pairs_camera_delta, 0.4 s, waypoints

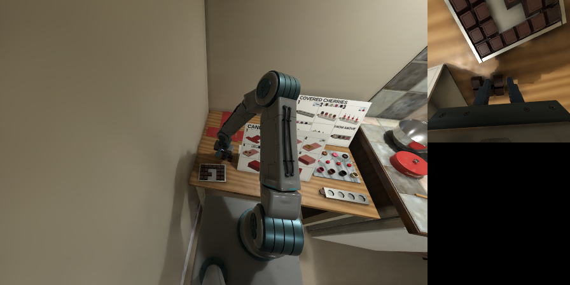R 59 87 909, 0 59 81, -93 -30 22, 33. Base. Head 8 54. Camera 815, 0 -59 -81

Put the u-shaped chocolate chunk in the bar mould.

position x=+0 y=+4 z=+5 rotation rx=+0.2 ry=+0.0 rz=+0.0 grip=+10 | base forward=+0 left=+0 turn_left=+0.0
